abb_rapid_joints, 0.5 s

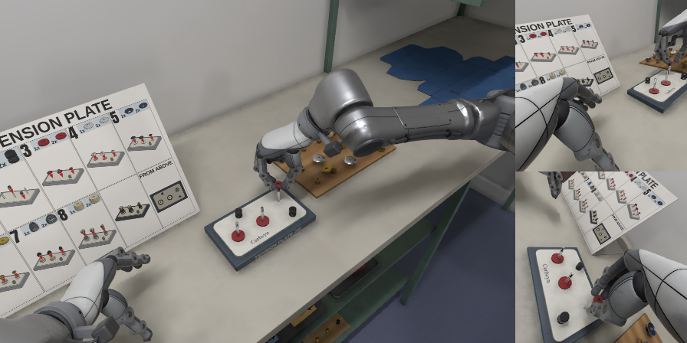R joints 40 64 -40 134 56 -71 36, 559 -205 86, 0 0 -100, 82 57 0, 11, tips 16 34 134, 26 60 135, 6 63 135, -11 44 65. L joints 62 75 -72 117 -106 26 -134, 532 127 78, -6 -45 -89, -91 40 -15, 104, tips 9 10 133, 25 -112 135, 6 -113 135, -11 -113 131. Torso joints 679. Base. Camera 189 160 601, 56 -47 -68, -67 -74 -4
T_ROB_R: MoveAbsJ [39.5,63.7,-39.7,133.8,55.8,-71.1,36.2], vmax, fine, tool0;
T_ROB_R: g_MoveTo 11.0;
T_ROB_R: Set_thumb [15.9,34.2,133.7];
T_ROB_R: Set_index [26.1,59.5,135.3];
T_ROB_R: Set_middle [6.3,63.1,135.3];
T_ROB_R: Set_ring [-10.6,44.5,65.5];
T_ROB_L: MoveAbsJ [62.2,74.8,-71.6,117.1,-105.9,26.2,-133.9], vmax, fine, tool0;
T_ROB_L: g_MoveTo 103.7;
T_ROB_L: Set_thumb [8.8,9.9,133.1];
T_ROB_L: Set_index [24.9,-112.5,134.8];
T_ROB_L: Set_middle [6.5,-112.6,135.3];
T_ROB_L: Set_ring [-11.4,-113.3,131.3];
Set_torso [678.9];
Set_base [0.0,0.0,0.0];

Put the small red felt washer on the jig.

T_ROB_R: MoveAbsJ [39.1,63.4,-40.0,133.7,55.2,-70.9,36.2], vmax, fine, tool0;
T_ROB_R: g_MoveTo 0.0;
T_ROB_R: Set_thumb [15.3,38.7,132.9];
T_ROB_R: Set_index [25.2,58.0,134.6];
T_ROB_R: Set_middle [7.0,61.1,134.5];
T_ROB_R: Set_ring [-10.6,44.5,65.4];
